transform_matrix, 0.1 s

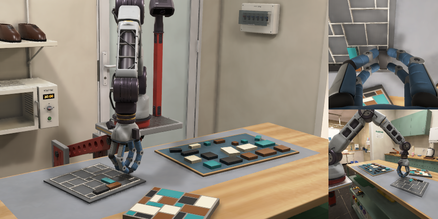R 764 -336 45, 0 1 -100, -20 98 1, 16, tips 18 -16 146, 18 16 146, -18 16 146, -18 -16 146. Camera 1945 -1088 570, -77 59 -23, 60 80 2
matrix: -0.981 -0.196 -0.002 0.764 -0.196 0.981 0.006 -0.336 0.001 0.006 -1.000 0.045; gripper: 0.016; thumb: 0.018 -0.016 0.146; index: 0.018 0.016 0.146; middle: -0.018 0.016 0.146; ring: -0.018 -0.016 0.146

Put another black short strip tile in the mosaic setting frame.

matrix: -0.981 -0.193 0.000 0.764 -0.193 0.981 0.003 -0.336 -0.001 0.003 -1.000 0.041; gripper: 0.002; thumb: 0.018 -0.008 0.143; index: 0.018 0.005 0.142; middle: -0.018 0.004 0.142; ring: -0.018 -0.005 0.142
